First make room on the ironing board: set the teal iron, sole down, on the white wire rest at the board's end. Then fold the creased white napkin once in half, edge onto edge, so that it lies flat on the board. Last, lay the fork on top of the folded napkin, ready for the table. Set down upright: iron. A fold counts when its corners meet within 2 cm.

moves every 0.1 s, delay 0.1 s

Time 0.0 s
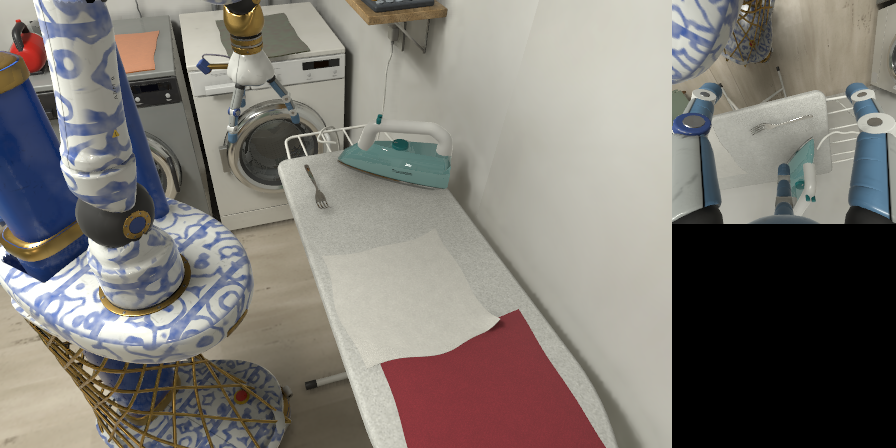C543 R458628466499600500547500588142t500418647i571541647m429541647e424539397

hold
R500499500
Re499504499
Re498508498
Re498512497
Re498514496
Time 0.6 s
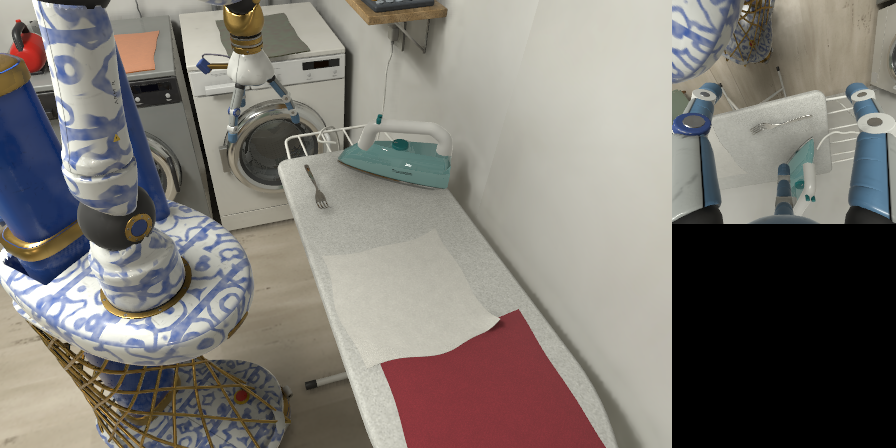C543 R458628466499600500547500588142t500418647i571541647m429541647e423542397

Re497517496
Re497519496
R500499500e498520496
Re498520497
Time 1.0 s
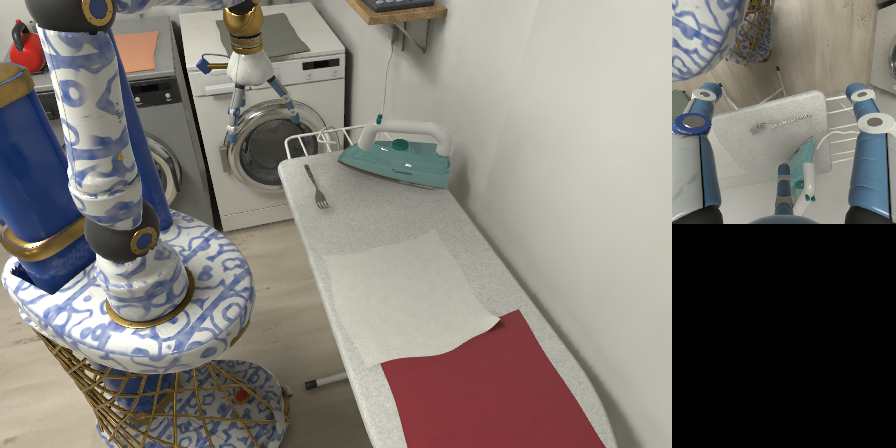C543 R458628466499600500547500588142t500418647i571541647m429541647e422550395

Re498519498
Re499517498
Re499515499
R500501500e500512499
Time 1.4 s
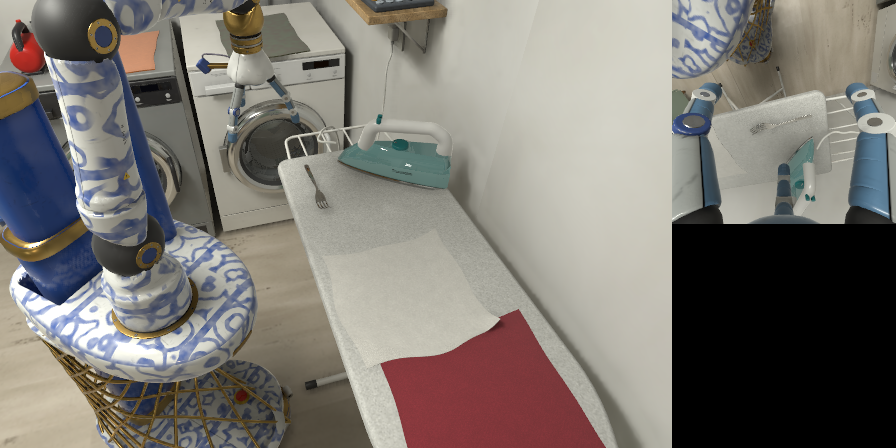C543 R459628466499600500547500588142t500418647i571541647m429541647e421557394

Re500508500
hold
hold
R506500500t500501500i499500500m501500500
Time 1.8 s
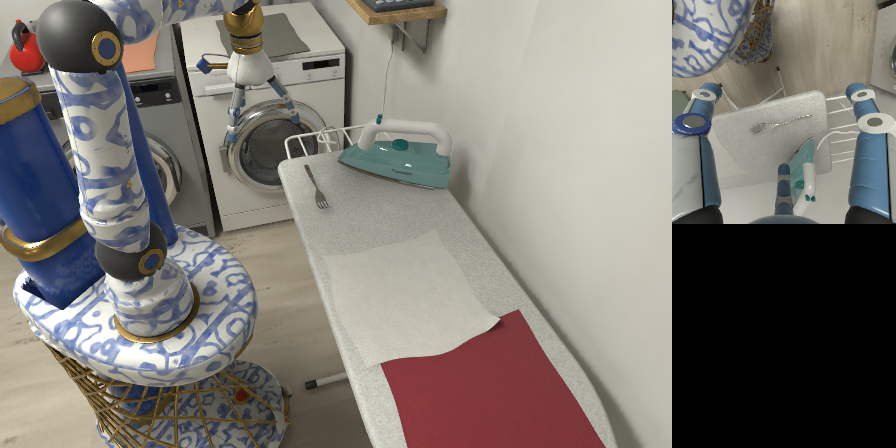C543 R458628466499600500547500588142t500418647i571541647m429541647e421559394

R513500501501499499500t500507500i494497500m506497500
R524500504503498498500t500512500i490494500m510494500
R535500505504496497500t500511500i491494500m509494500
R545500507504495497500t500509499i491495499m509495499
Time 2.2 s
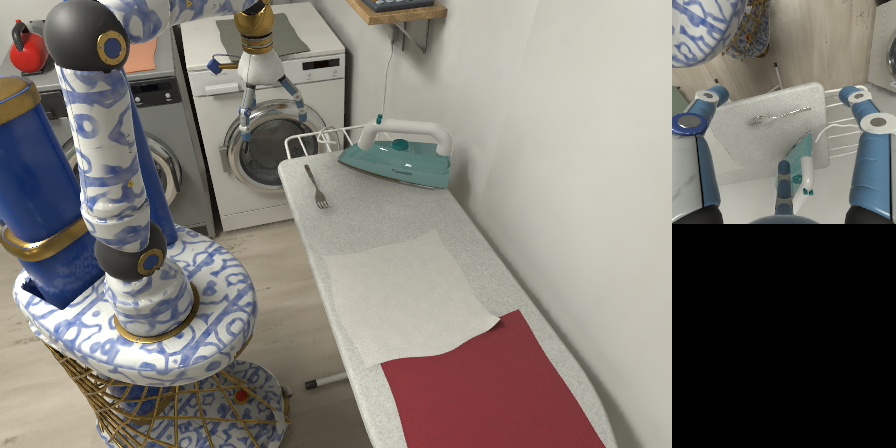C543 R468628468501600503544496590126t500429647i561535647m439535647e424560396

R551500508505495496500t500506500i491495500m509495500
R552500508505495496500t500505500i490495500m510495500
R551500507505495495500t500505500i490494500m510494500
R550500507506495495500t500507500i490494500m510494500
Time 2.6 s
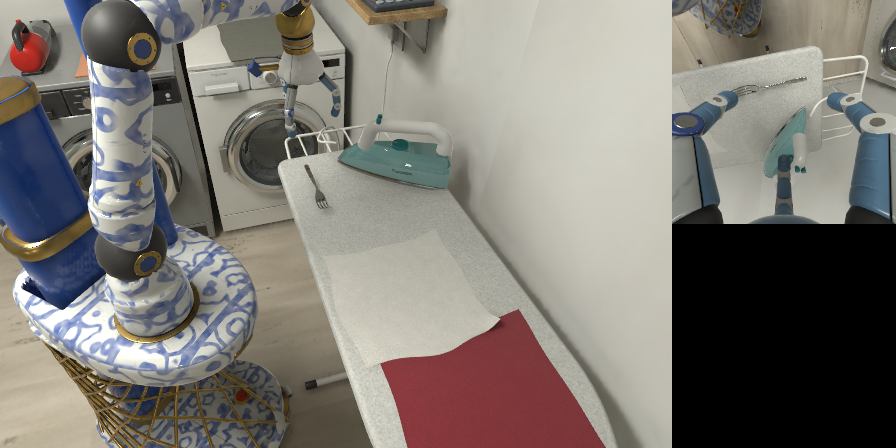C543 R489628471505599510537489592103t500437647i550529647m450529647e433562403

R551500508506495495500t500508500i490494500m510494500
R551500508505495496500t500508500i490494500m510494500
R551500508505495496500t500508500i496497500m504497500
R551500508506495495500t500508500i496497500m504497500
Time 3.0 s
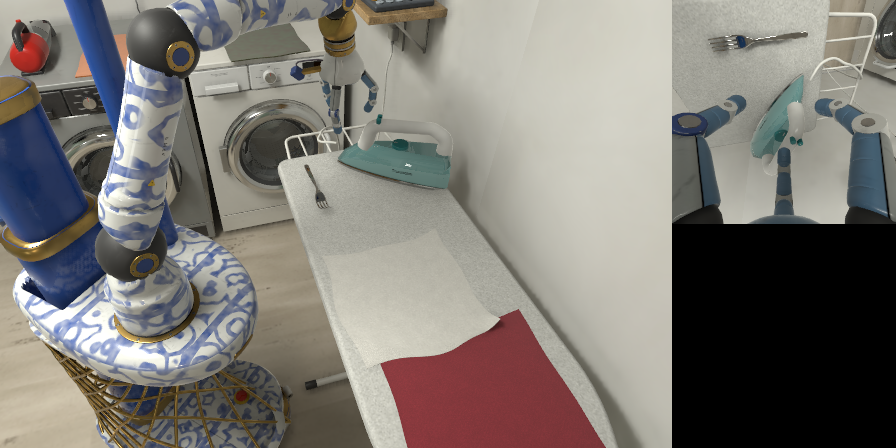C543 R511628475509598518529480594080t500447647i539523647m461523647e445567409

R552500507506495495500t500508500i497498500m503498500
R548500507506495496500t500502500i499500500m501500500
R542500507505496496500t500507499i489494498m511494498
R529500505503497497500t500502500i498499500m502499500
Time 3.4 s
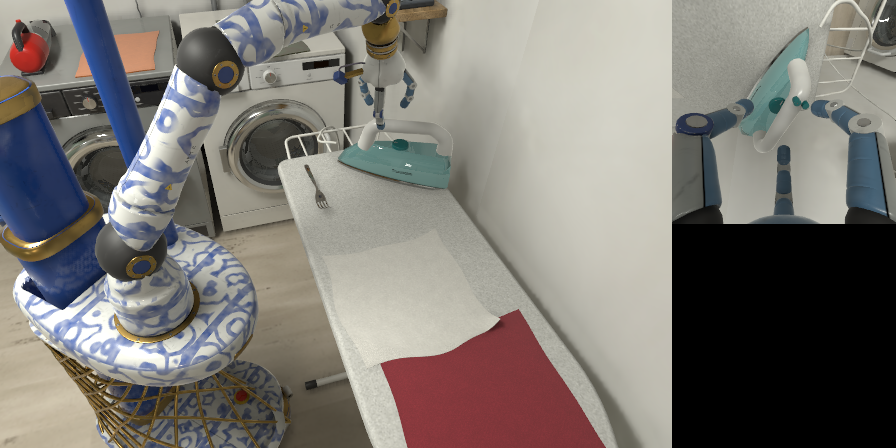C543 R531628478513596526521472594070t500454647i536520647m464520647e459576413

R518500503502498498500t500505500
R508500502
R502499501501500499500
Ri501501500m499501500
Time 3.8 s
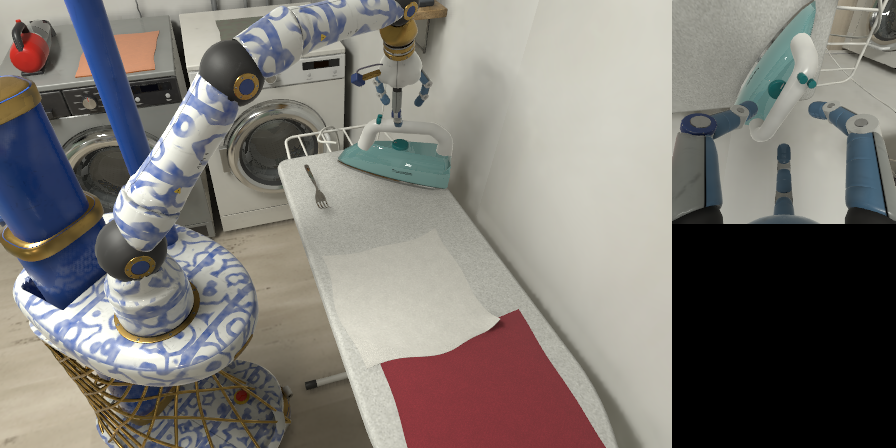C543 R536628479514595528519470593066t500458647i535520647m465520647e462579414

hold
R500501500
R501505502
R502511505
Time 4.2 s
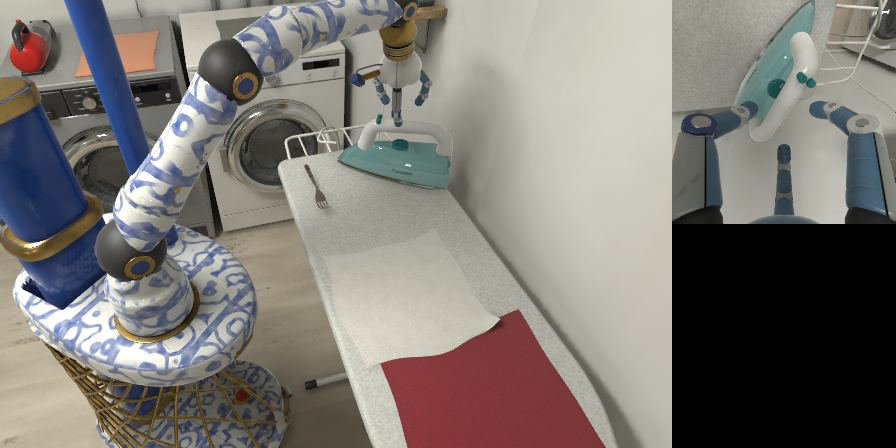C543 R536629480514595528519469593067t500459647i535521647m465521647e462579414

R503519508e500504507
R503525510e501506509
R504528511
R504528509
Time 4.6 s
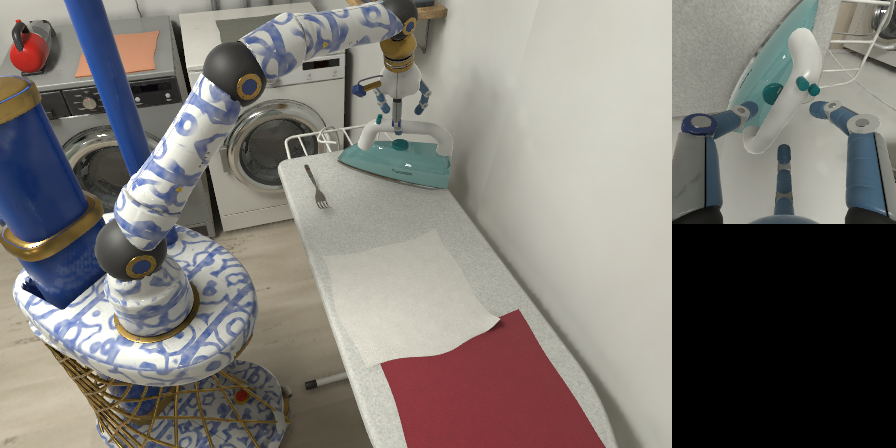C543 R538639484514595528519469593067t500459647i535521647m464521647e464582418

R503522507
R502515505
R501508502
hold
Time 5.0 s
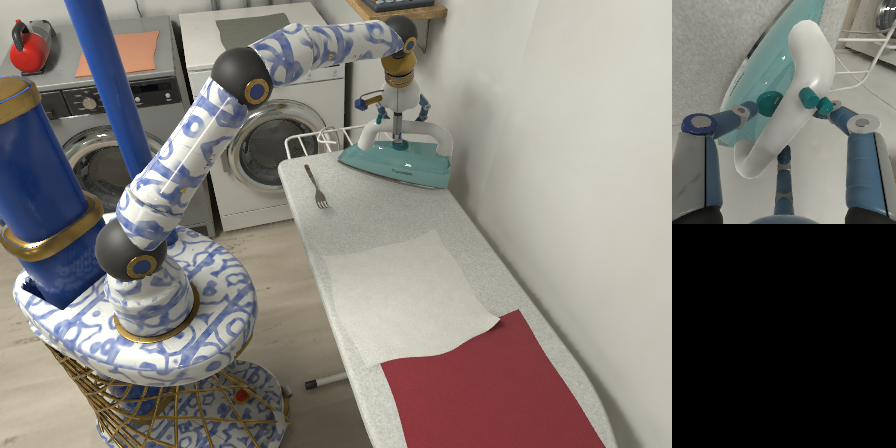C543 R539646486514595528519469593067t500459647i535521647m464521647e465584419

hold
hold
Rt500503500i497498500m503498500
Rt500505500i496497500m505497500
Rt500505500i496497500
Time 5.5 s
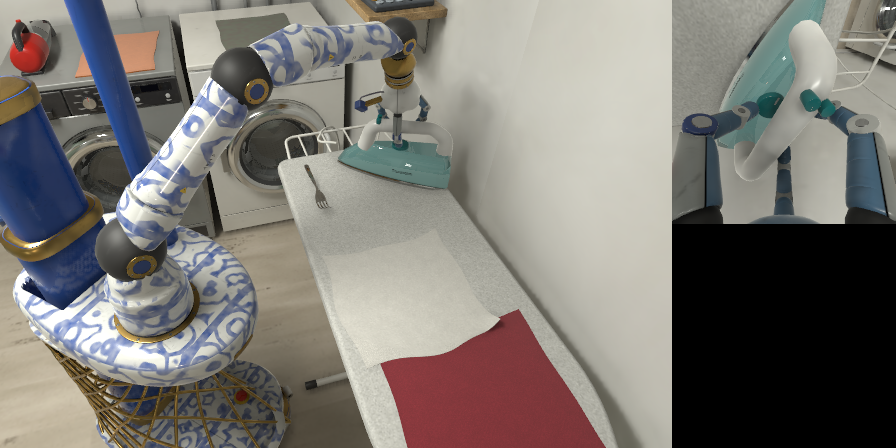C543 R539646486514595528519469593062t500461647i534519647m467519647e465584419

Rt500505500i495497500m505497500
Rt500505500i495497500m505497500
Rt500505500i495497500m505497500
Rt500505500i495497500m505497500
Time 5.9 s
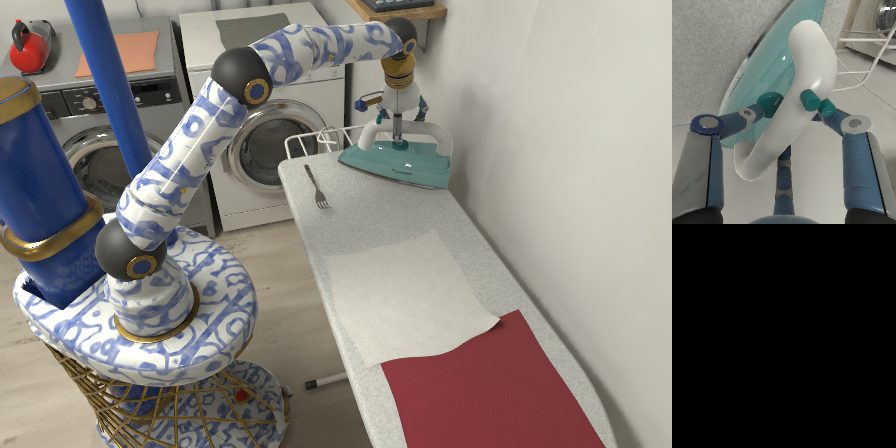C543 R539646486514595528519469593049t500468647i528516647m473516647e465584419

Rt500505500i495497500m505497500
Rt500505500i495497500m505497500
Rt500505500i495497500m505497500
Rt500505500i495497500m505497500
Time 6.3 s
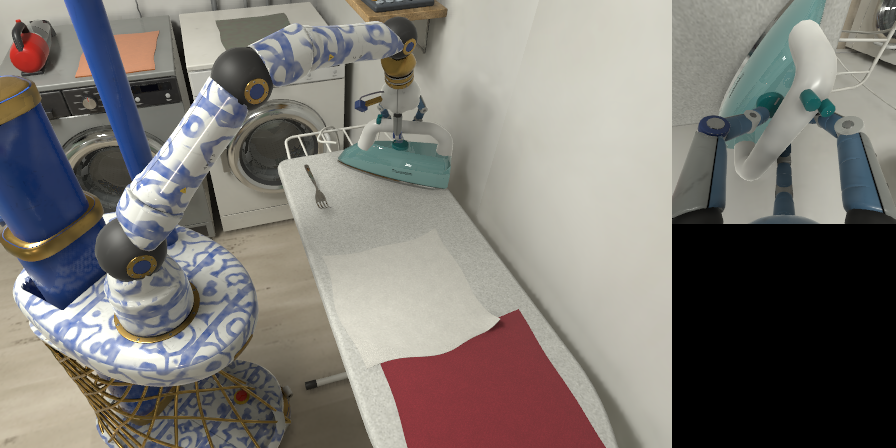C543 R539646486514595528519469593035t500474647i522513647m478513647e465584419

Rt500505500i495497500m505497500
Rt500505500i495497500m505497500
Rt500505500i495497500m505497500
Rt500501500i495497500m505496500
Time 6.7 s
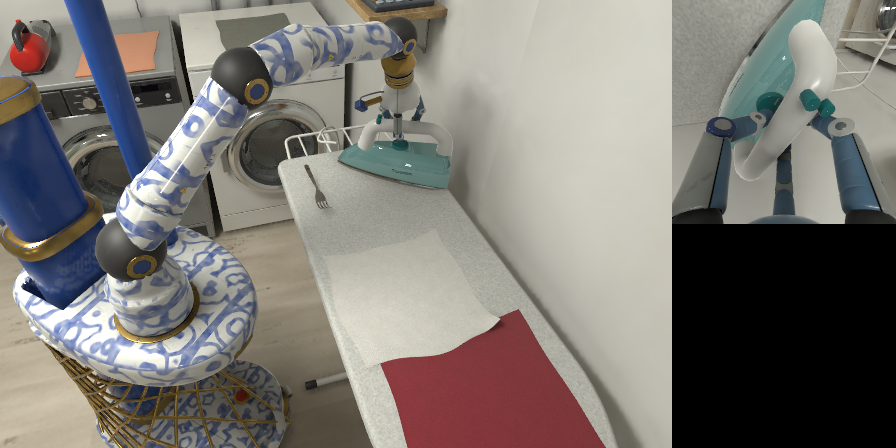C543 R539646486514595528519469593024t500479647i517510647m483510647e465584419

Ri494497499m506496499
Rt500499499i494496499m506496499
Ri494496499m506495499
Ri495496499m506495499
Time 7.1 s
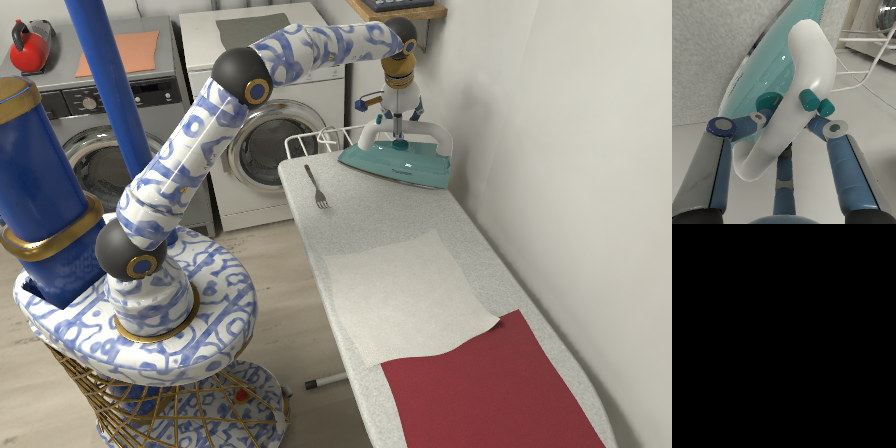C543 R539646486514595528519469593019t500478647i512508647m488509648e465584419

Ri494496499m506495499
Ri494495499m502497498
hold
Rm503497498
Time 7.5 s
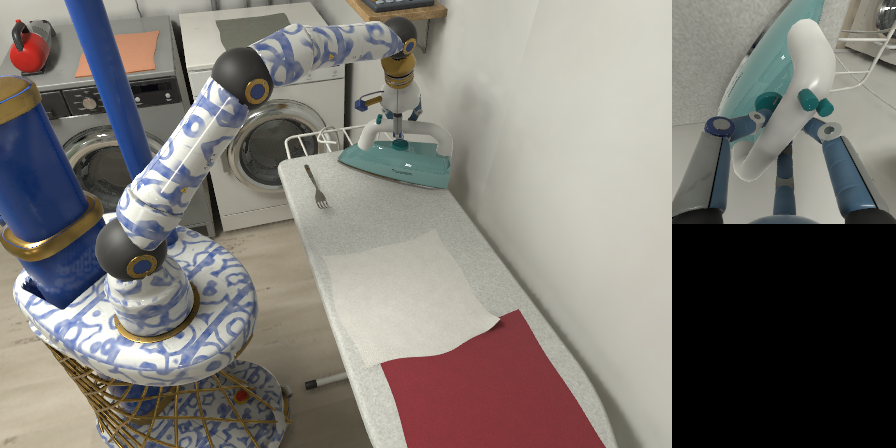C543 R539646486514595528519469593015t500478646i508507648m490508647e465584419

Rt500510496i486490490m515489491
R500499498t500520490i475483479m527483480
Rt500527485i470480470m532480471
Rt500525486i471482473m530481473
hold
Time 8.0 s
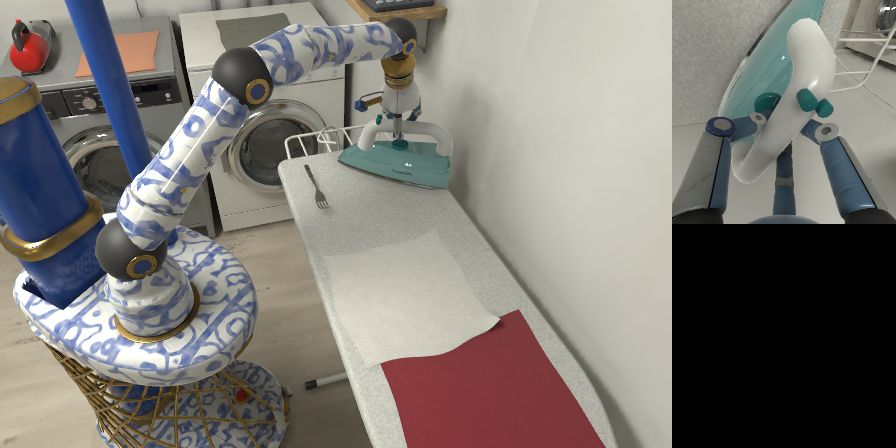C543 R539646486514595528519469593005t500481645i505503644m495503645e465584419

hold
hold
R500490498
R499482498
R495471500
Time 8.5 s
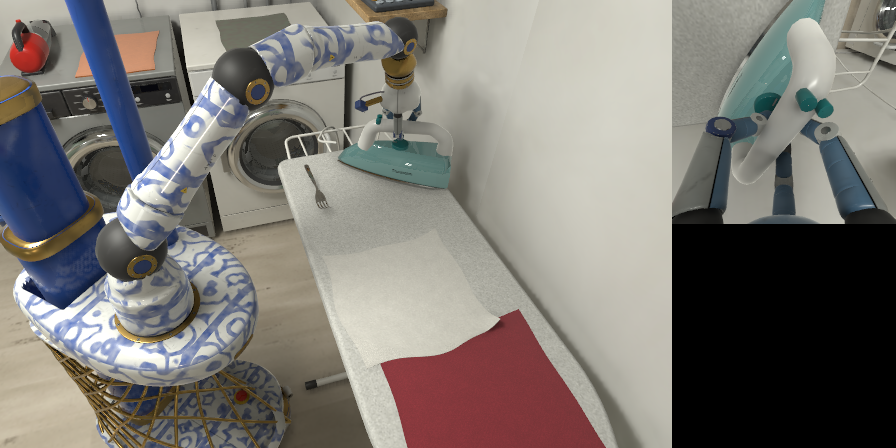C543 R539644486514595528519469593004t500480645i505502644m495503644e465584419

R489463503500499499500
R481470510500495499500
R473483517500491500500
R467492522500489501500
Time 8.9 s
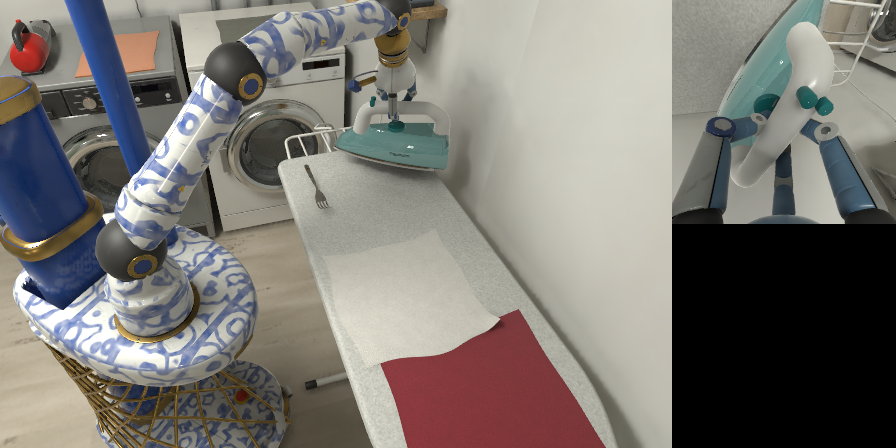C543 R532635490513595530513469594004t500481645i505502644m495502644e461581419

R465494523500489500500
R465496522500489500500
R466496522500490500500
R466497524499489501500
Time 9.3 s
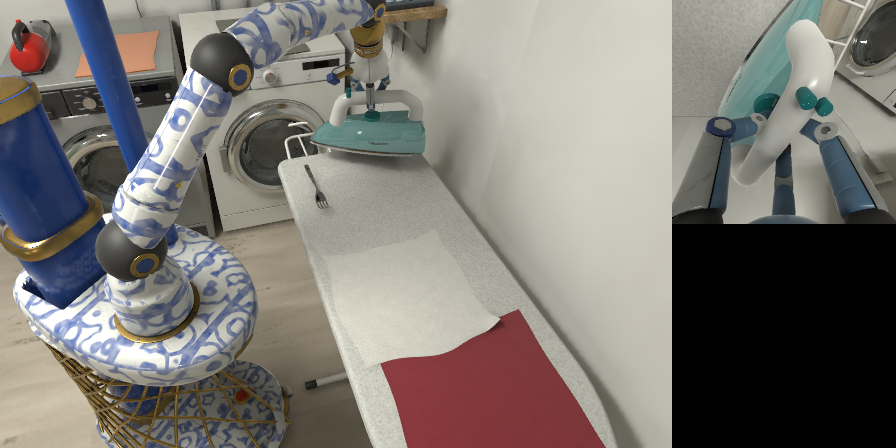C543 R517634500508595532498469595004t500481645i505502644m495502644e456579421

R468496526499489500500
R472497530500489500500
R477497533500489500500
R479497535500489500500
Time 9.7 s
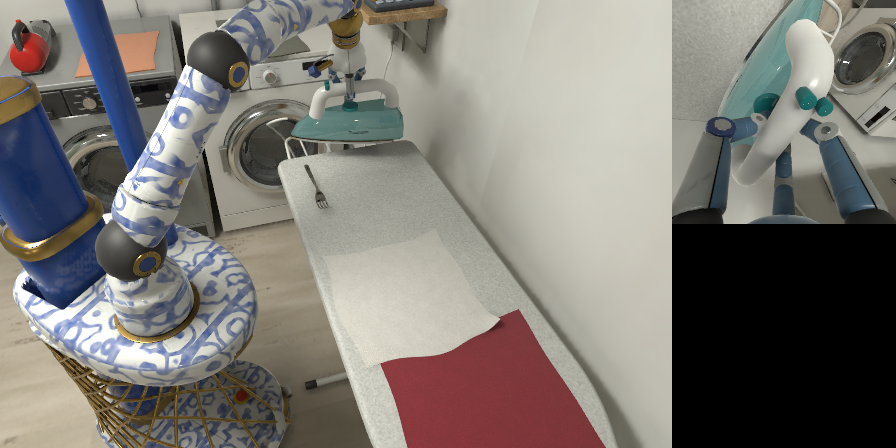C543 R505635513503595532483469594004t500480645i505502644m495502644e455582428

R480499535500490500500
R485506527501492500500
R490514518501494500500
R495515507
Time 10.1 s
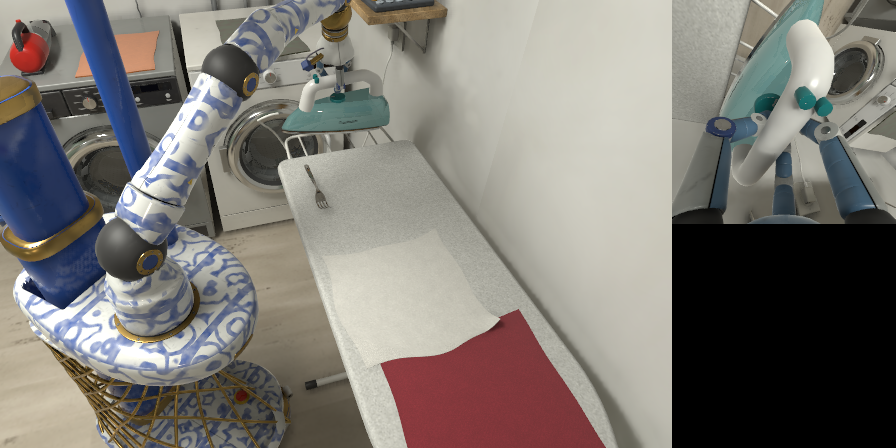C543 R499639526499595532472469591004t500480645i505502644m495502644e456591437

R498512501
R499506498
hold
hold
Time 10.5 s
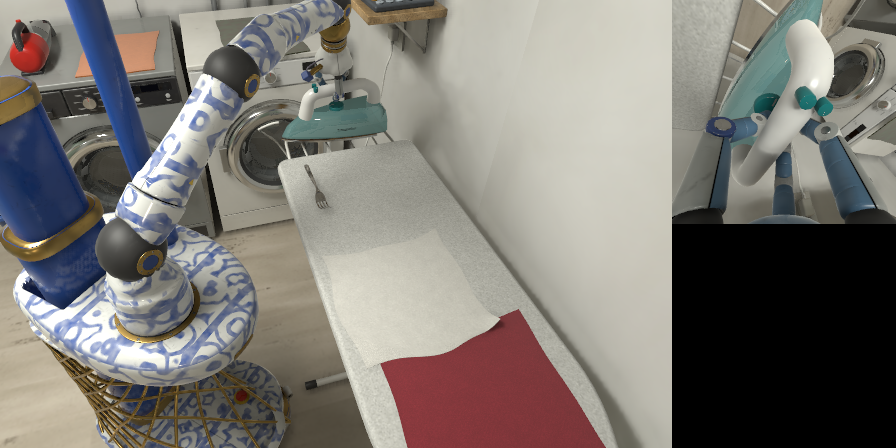C543 R498644526499595533471468590004t500480645i505502644m495502644e456591436

hold
R499496498499500500500
hold
hold
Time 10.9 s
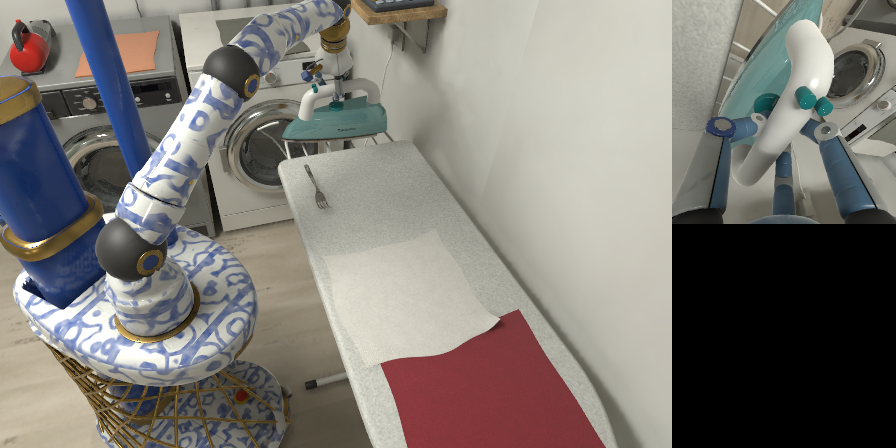C543 R498644526499595532471469591004t500480645i505502644m495502644e456591437

hold
hold
hold
hold
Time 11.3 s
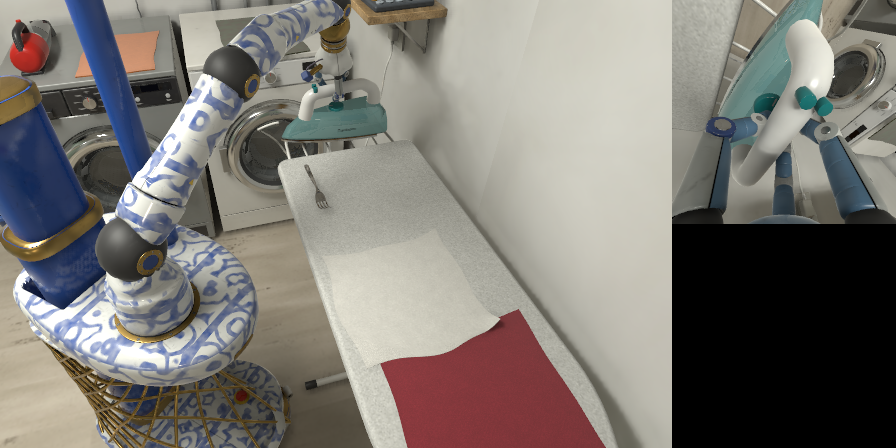C543 R498644526499595532471469591004t500480645i505502644m495502644e456591437

hold
hold
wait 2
R500498498
R500500497
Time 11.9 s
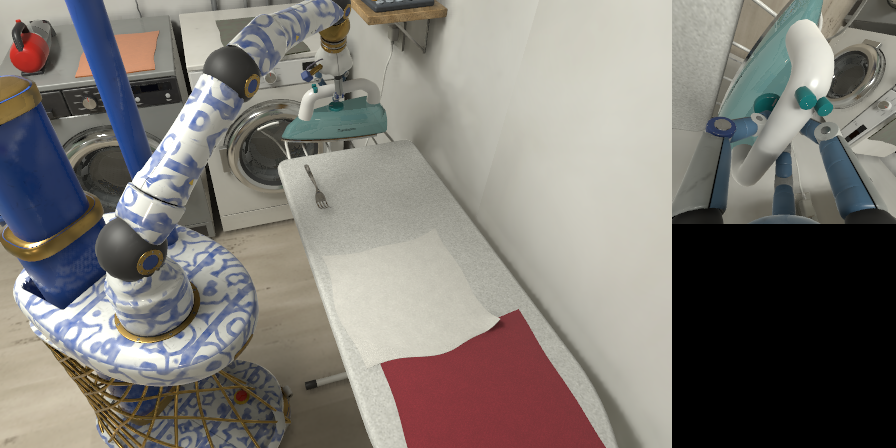C543 R498644526499595532471469591004t500480645i505502644m495502644e457591437

R500501496
R500501496
R500501498
R499501498
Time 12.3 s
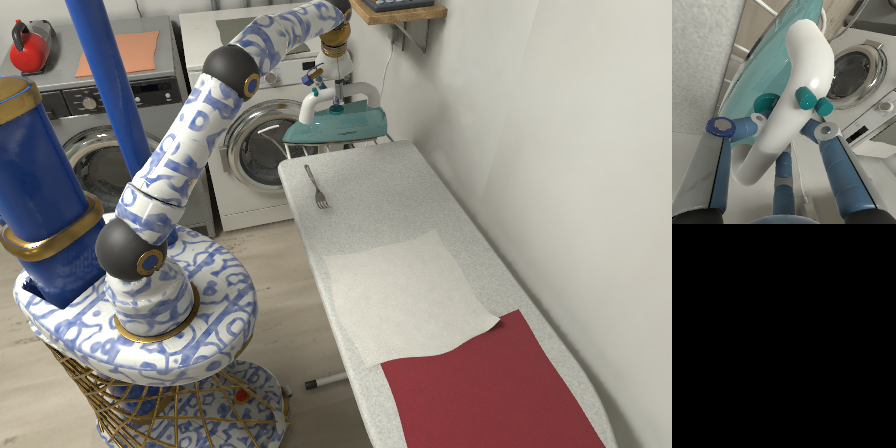C543 R499646525498595532472469591004t500481645i505502644m495502644e457590436

R499501498
R499501498
R499501498
R499501499
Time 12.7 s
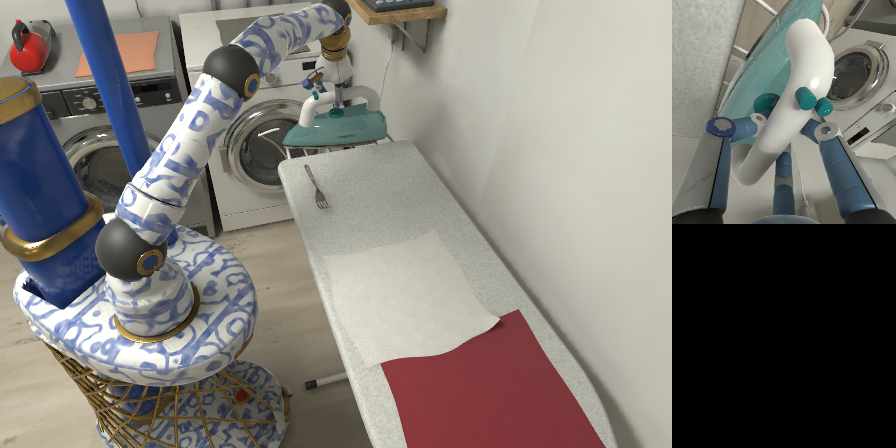C543 R499649525498595532472469591004t500480645i505502644m495502644e457590436

R500501499
R500501498
R499501498
R499501498
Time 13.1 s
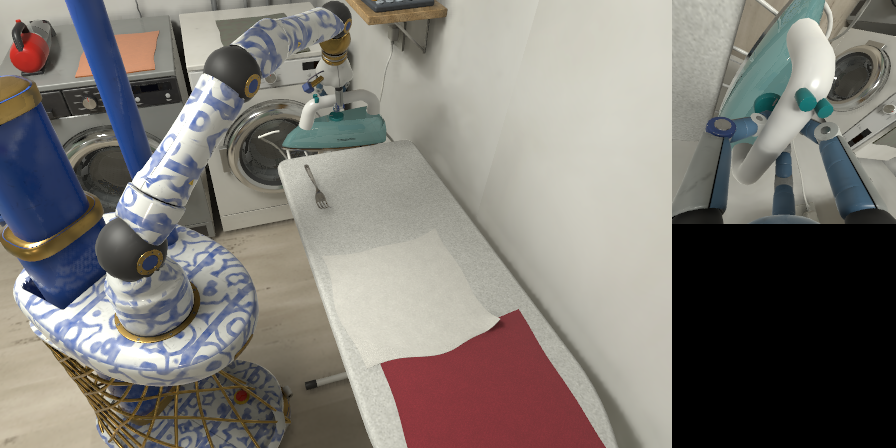C543 R499651525498595532472469591004t500481645i505502644m495502644e457590436

R499502498
R500496499
hold
R499495499
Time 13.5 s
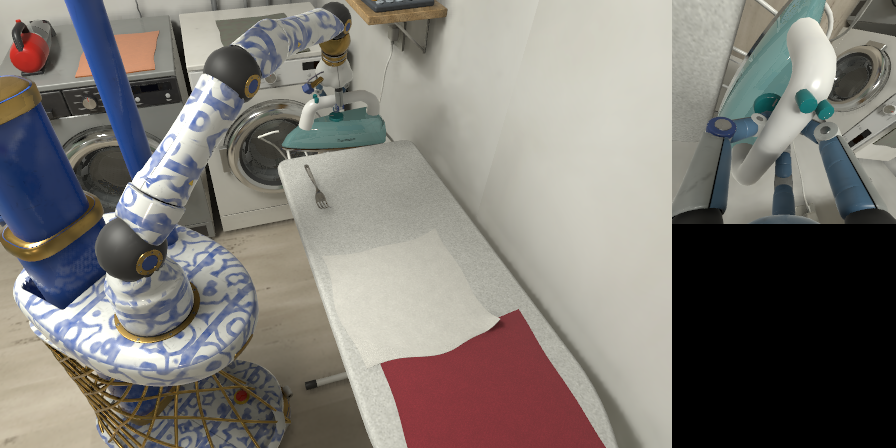C543 R499651526498595532472469591003t500481645i505501644m495502644e457591436

hold
hold
hold
R500497498i472486475m528485475
R499501499t500518491i478489482m522489482
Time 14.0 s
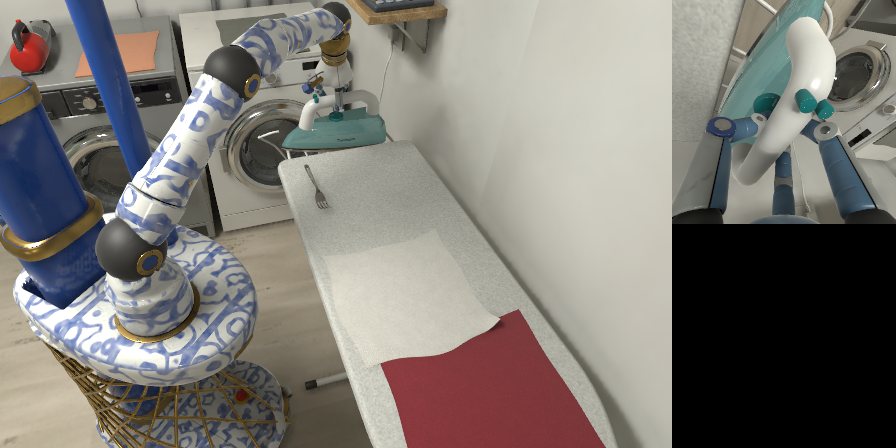C543 R499651525499595532472469591003t500481645i505501644m495502644e457590436

R499501499t500501498i500502496m500501496
R499501498t500485502i522514502m478514502
Rt500481502i527517503m473516503
Rt500482503i529517503m470516503
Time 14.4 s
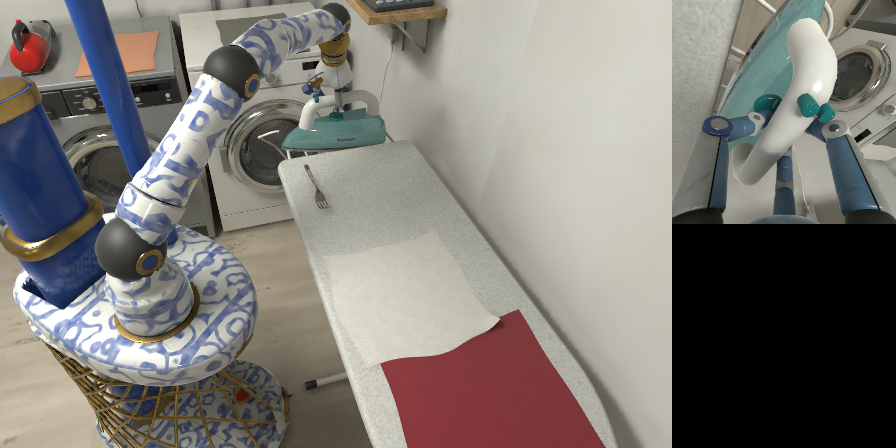C543 R498651525499595532471469591035t500470646i520512646m480512646e457590436

Rt500492501i515508501m485508501
Rt500498500i504502500m495502500
Rm501499500
Rm502499500
hold
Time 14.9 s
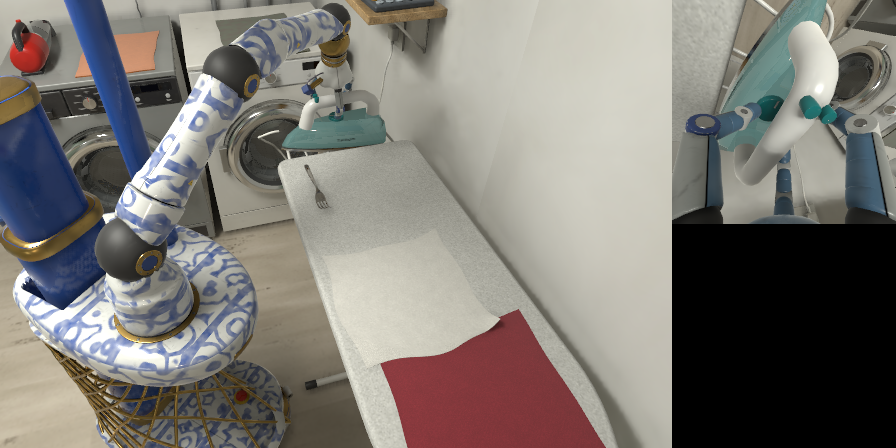C543 R498652525499595532471469591060t500462647i533519647m467519647e457590436

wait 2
R500492497t500505500i496498500m505497500
R500483494
R501469489t500505500i496498500
R501461484500501500500t500505500i496498500m505497500
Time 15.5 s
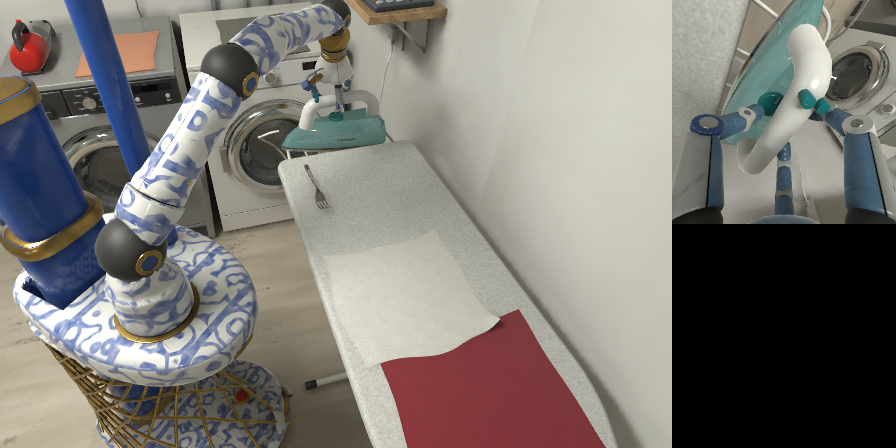C543 R499645523499595532471469591051t500467647i530518647m471517647e456588434

R503464476499504501500t500505500i500499500m500499500
R505475470497508502500t500505500i501500500
R508487463494513503500t500505500i502501500m498501500
R508495458493516504500t500505500
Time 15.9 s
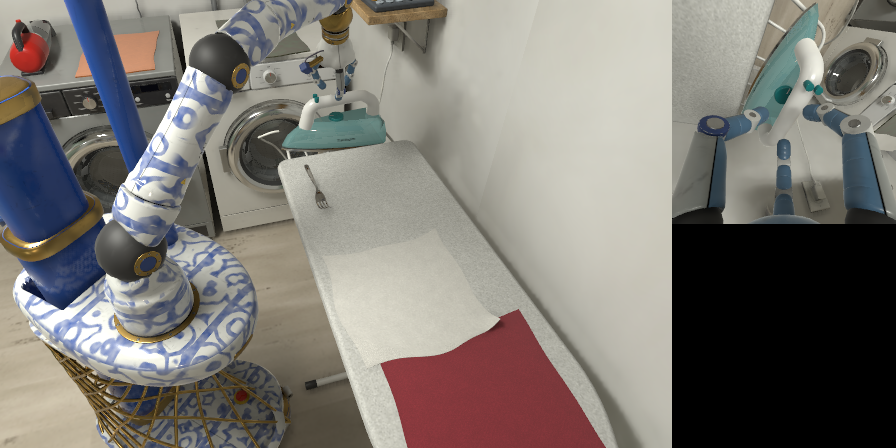C543 R501634511500596528483472594046t500473647i529517647m472516647e454581426

R509498456493517504500t500505500
R510499456493517504500t500505500
R509501456493516504500t500505500
R509503456494516504500t500505500
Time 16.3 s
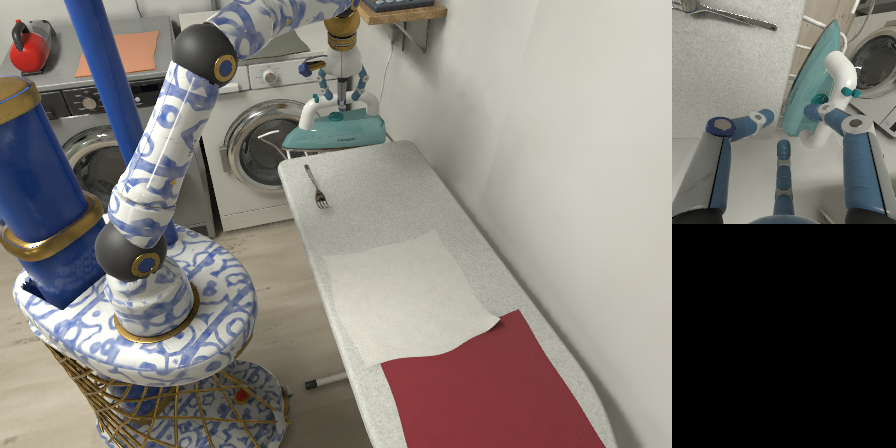C543 R505634492500598519508481598043t500480647i530517647m471516647e451574418

R508506453495516503500t500505500
R508510450496516502500t500505500
R507512450497516501500t500505500
R507513449497516501500t500505500
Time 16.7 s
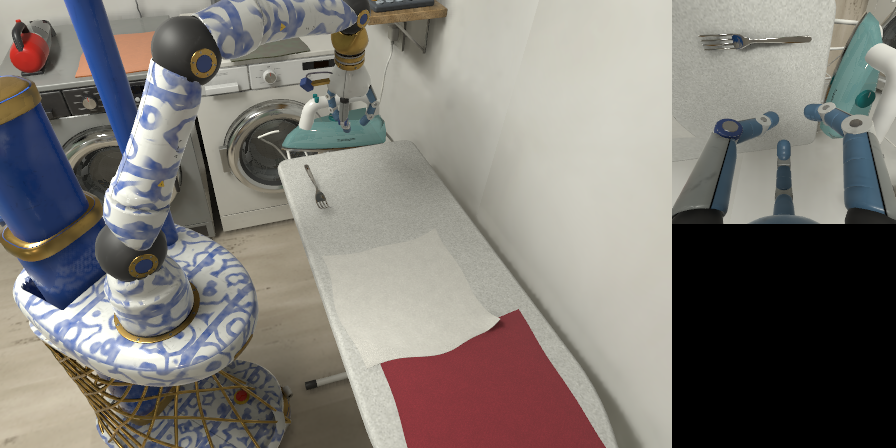C543 R509638471501599514532486594038t500486647i530517647m471516647e447568409

R507514448497516502500t500505500
R508514449497517502500t500505500
R508513449497517501500t500505500
R507513449497516501500t500505500
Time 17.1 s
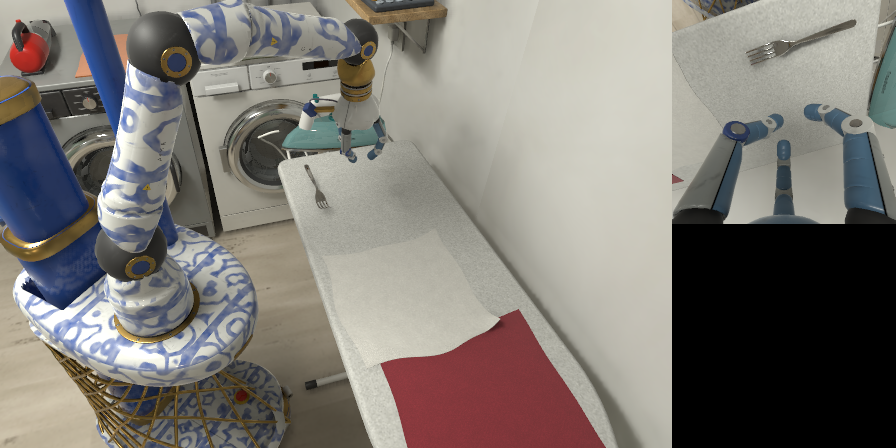C543 R512644449502599510554490584034t500492647i530517647m471516647e443565401

R507513449497516501500t500503498i494497498m506497498
R507513451497516502500t500511493i483490494m518490493
R507513450497516502500t500501500i497498500m504498500
R507513450497516501500i499500502m501500502
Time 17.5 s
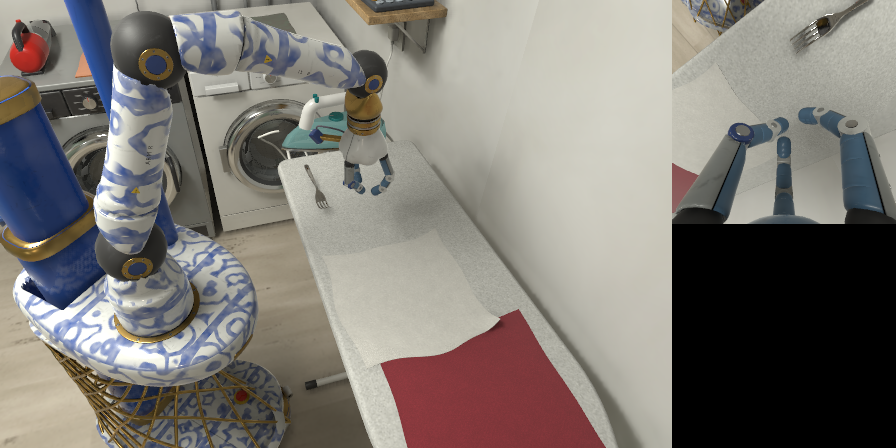C543 R515649428502600506572494569013t500500643i520511644m482510643e441563396

R508514448497516501500i501501503m498501503
R508514448497516501500i498499501m502499501
R507514451497516501500i496498500m504498500e506501497
R506515454498516501500i496497500m504498500e508502498
